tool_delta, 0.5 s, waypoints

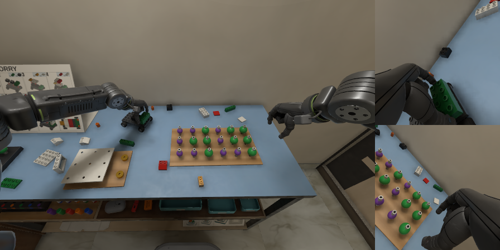R 270 322 299, 1 100 0, -17 1 98, 30, tips 13 10 105, 12 69 105, 5 36 63, -8 34 55, -18 33 50. L -210 458 500, 1 100 0, -33 0 -94, 40, tips 13 -3 105, 13 -73 106, 5 -38 53, -9 -35 47, -18 -35 43. Base. Head 0 46. Camera 520, 0 72 70, 100 0 0

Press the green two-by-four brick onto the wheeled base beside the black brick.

R500500500500500500501t500500500i500500500m500500500r500500499l500500500 L499500513500502500485t501480500i501521498m500500500r500500500l500500500 B500500500
